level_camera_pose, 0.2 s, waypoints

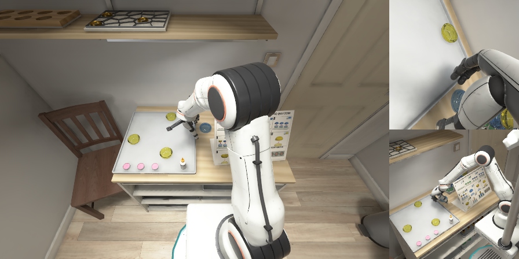R -11 734 602, 33 94 -1, -35 13 93, 98, tips 21 7 177, 34 126 178, 9 126 178, -14 57 94, -30 55 84. Base. Head 0 50. Camera 828, 0 77 64, 100 0 0
R497683401533594499465513593098t500500500i500500500m500500500r500500500l500500500 B500500500 E500500

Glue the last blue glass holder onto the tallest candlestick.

R500683403530595496478511597098r500501500
